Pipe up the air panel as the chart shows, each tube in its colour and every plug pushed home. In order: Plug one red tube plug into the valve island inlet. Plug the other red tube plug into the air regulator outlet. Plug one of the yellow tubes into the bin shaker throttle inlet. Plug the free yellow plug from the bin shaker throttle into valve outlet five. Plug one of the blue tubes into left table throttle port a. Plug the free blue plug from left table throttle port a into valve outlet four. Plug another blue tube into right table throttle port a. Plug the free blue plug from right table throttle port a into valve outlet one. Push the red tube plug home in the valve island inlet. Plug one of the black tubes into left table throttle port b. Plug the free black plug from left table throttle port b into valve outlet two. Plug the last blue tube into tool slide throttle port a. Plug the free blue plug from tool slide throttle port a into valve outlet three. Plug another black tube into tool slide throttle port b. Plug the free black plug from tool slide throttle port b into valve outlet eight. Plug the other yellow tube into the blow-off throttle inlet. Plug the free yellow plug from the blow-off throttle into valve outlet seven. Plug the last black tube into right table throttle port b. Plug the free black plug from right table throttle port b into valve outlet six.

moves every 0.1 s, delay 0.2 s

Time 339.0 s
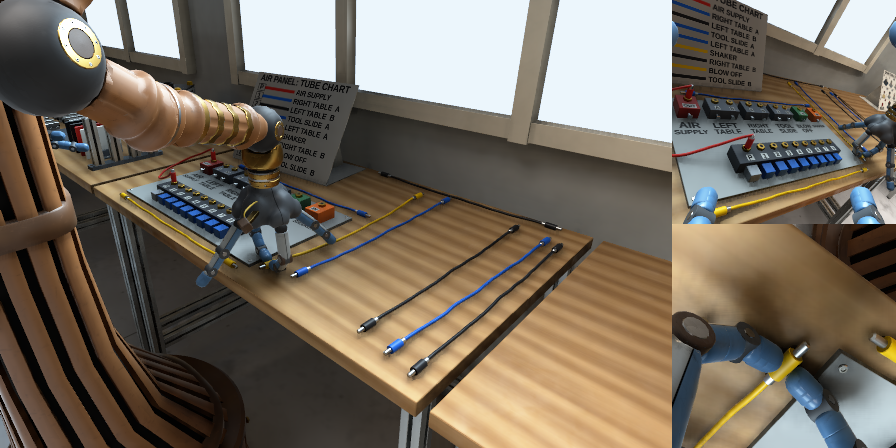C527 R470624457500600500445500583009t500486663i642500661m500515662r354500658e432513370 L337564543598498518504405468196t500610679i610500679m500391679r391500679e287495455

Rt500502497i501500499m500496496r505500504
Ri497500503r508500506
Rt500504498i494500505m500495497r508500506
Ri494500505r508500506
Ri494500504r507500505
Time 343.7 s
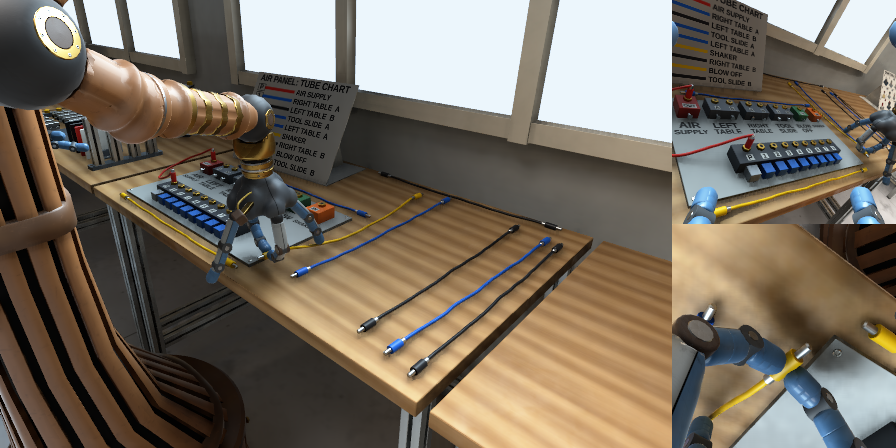C527 R470619458505600503445501583006t500488663i623500675m500514663r384500677e430510366 L337564543598498518504405468196t500610679i610500679m500391679r391500679e287495455

R500507500m500494496r499500499
R500506500i507500495r498500499
R501504501r498500499
Ri504500497r498500499
Rr497500499
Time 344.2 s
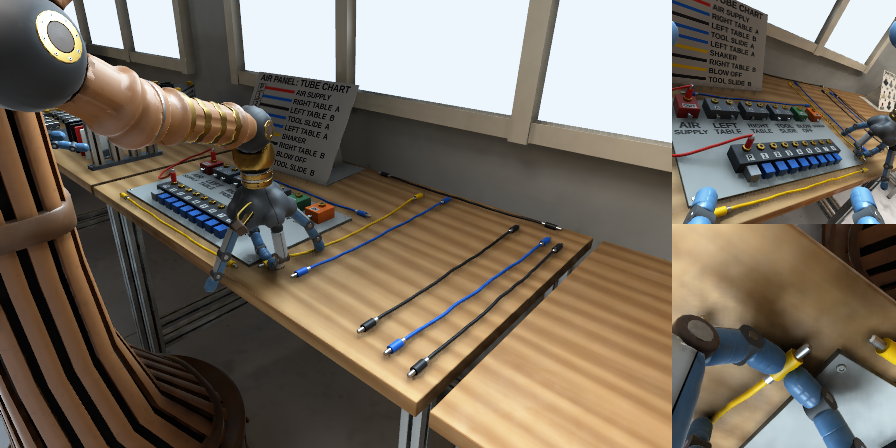C527 R470623457506600503445500583007t500488663i627500673m500514663r383500676e429511367 L337564543598498518504405468196t500610679i610500679m500391679r391500679e287495455

hold
hold
hold
hold
hold
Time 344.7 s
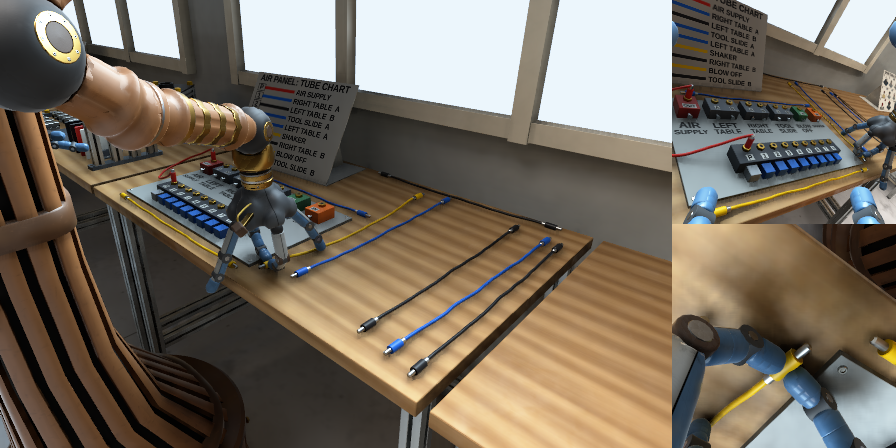C527 R470623457506600504445500583007t500488663i626500673m500514663r381500676e429511367 L337564543598498518504405468196t500610679i610500679m500391679r391500679e287495455

Rt500502498i503500498m500496497r496500498
Rt500498499i513500491m500500498r486500492
Rt500493500i520500485m500505500r480500488
R500500501500500500500t500492500i518500486m500507500r480500487
Rt500493500i510500492r485500488
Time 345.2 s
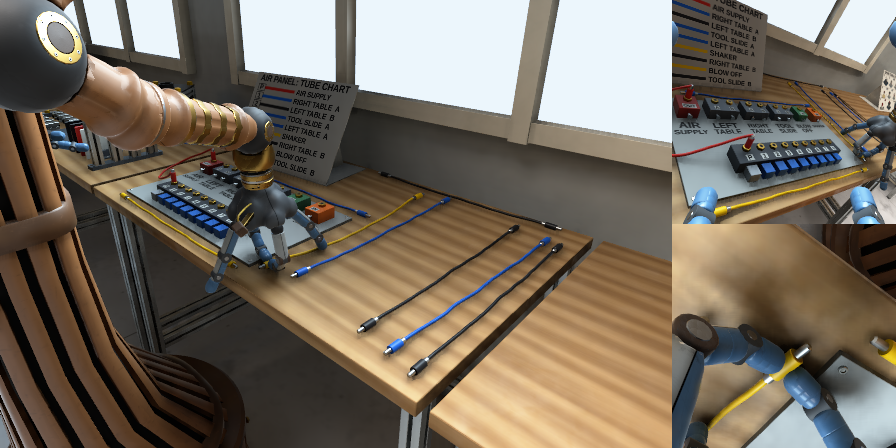C527 R470623457506600503445500583008t500486663i630500670m500514662r374500672e429511367 L337564543598498518504405468196t500610679i610500679m500391679r391500679e287495455

Rt500497500i505500496r491500492
Ri504500496
Rr495500496
Ri503500497
Rm501501501
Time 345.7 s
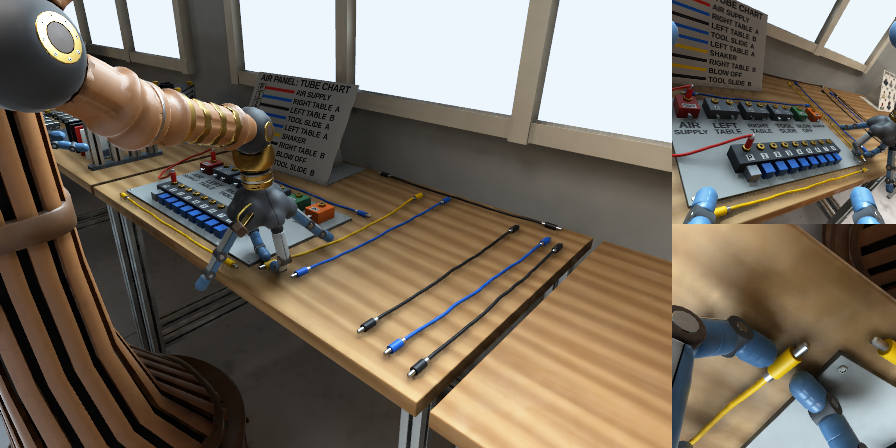C527 R470623457506600504445500583022t500479663i644500660m500520662r359500662e429511367 L337564543598498518504405468196t500610679i610500679m500391679r391500679e287495455

hold
hold
R501500502499500501500i504500496e506502502
R503500504498500502500
R506500506498500503500
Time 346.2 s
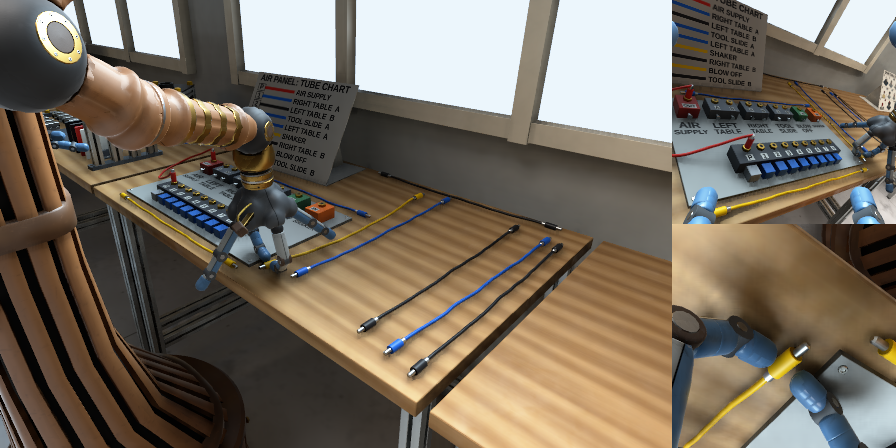C527 R470623457506600503445500583022t500479663i643500660m500521663r354500657e429511367 L337564543598498518504405468196t500610679i610500679m500391679r391500679e287495455

R509499506497500503500
R510500507498500503500i503500497
R510500507499500502500m499500500
R509500509499500501500
R510499508i503500497
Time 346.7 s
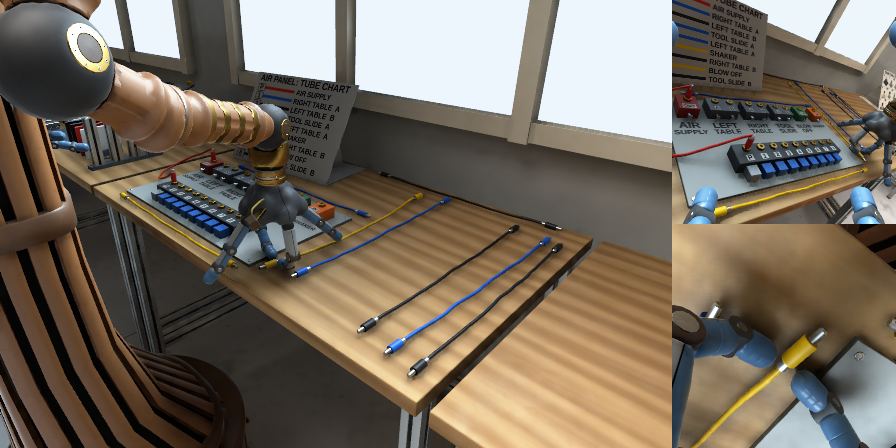C527 R474623460500600500445500583023t500479663i643500660m501521663r354500657e433514371 L337564543598498518504405468196t500610679i610500679m500391679r391500679e287495455

R509499506
R507500505
R504500503i503500497
hold
hold
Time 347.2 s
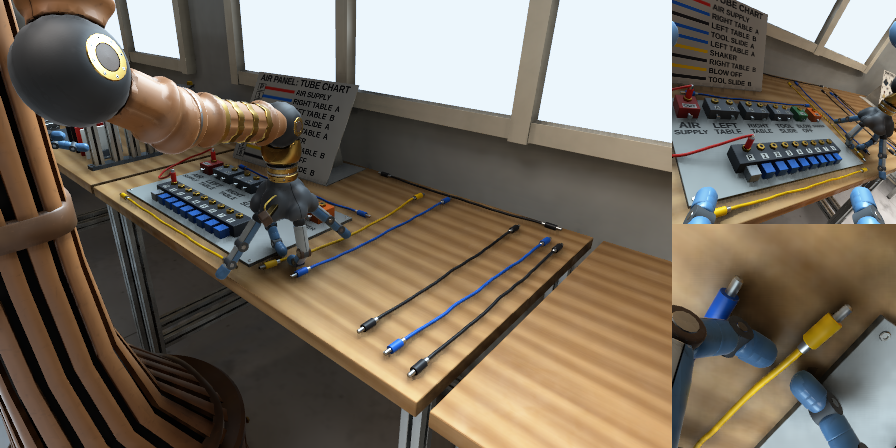C527 R478623463500600499445500583023t500479663i642500661m500521663r354500657e436517376 L337564543598498518504405468196t500610679i610500679m500391679r391500679e287495455

Ri503500497
hold
R499501500i503500497
R499502500i503500497
R499502500i506500494
R500502500
hold
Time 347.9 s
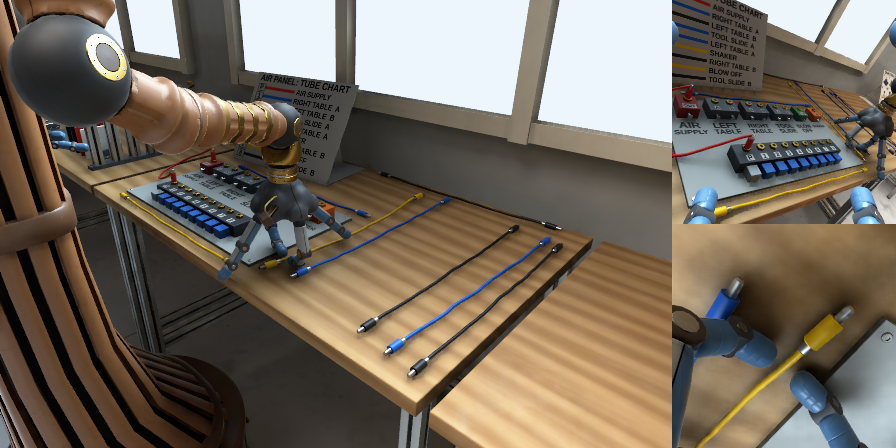C527 R478623463500600499445501583023t500479663i639500664m500521663r354500657e436517376 L337564543598498518504405468196t500610679i610500679m500391679r391500679e287495455

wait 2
Rt500505500m500495500
hold
Rt500505500m500495500
Rt500505500m500495500
Rt500505500m500495500
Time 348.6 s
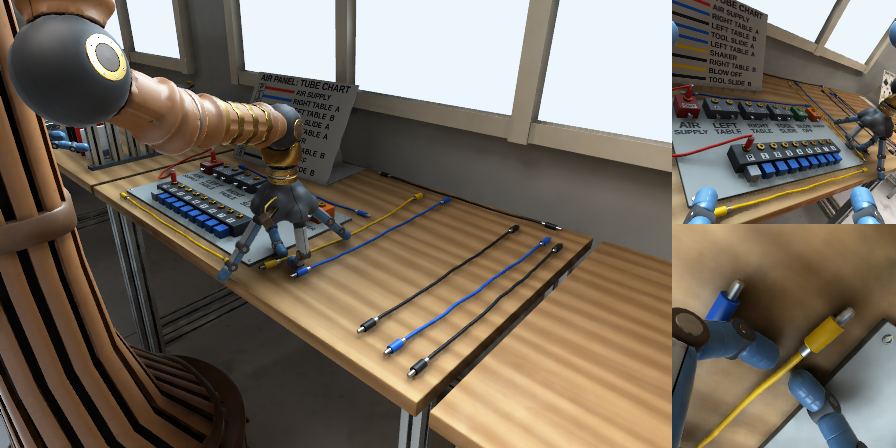C527 R478624462500600499445501583016t500483663i640500663m500518663r354500657e436517376 L337564543598498518504405468196t500610679i610500679m500391679r391500679e287495455

Rt500505500m500495500
Rt500505500m500495500
Rt500505500m500495500
Rt500505500m500494500
Rt500506499m500492500
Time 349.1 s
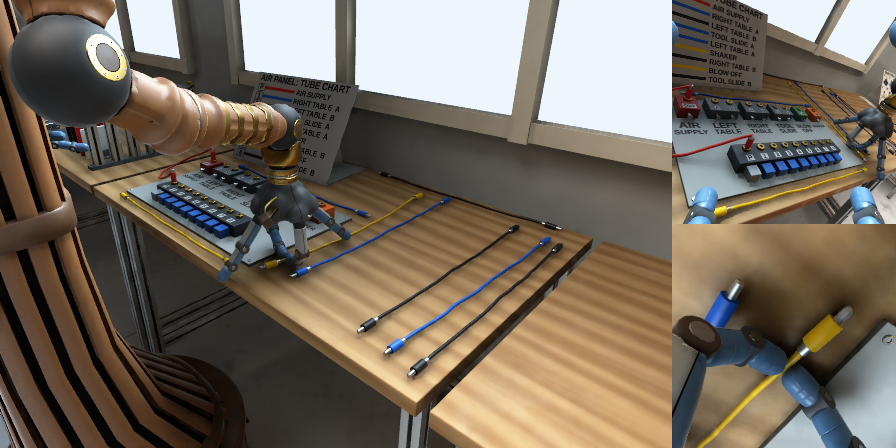C527 R478624463500600499445501583003t500489663i640500663m500512664r354500657e436517376 L337564543598498518504405468196t500610679i610500679m500391679r391500679e287495455

R500500501t500503497i505500495m500494496r502500501
Rt500506495i502500498m500491493r505500504
Rt500507494i498500502m500491492r507500506
Ri496500503r508500506
Ri496500503r508500506
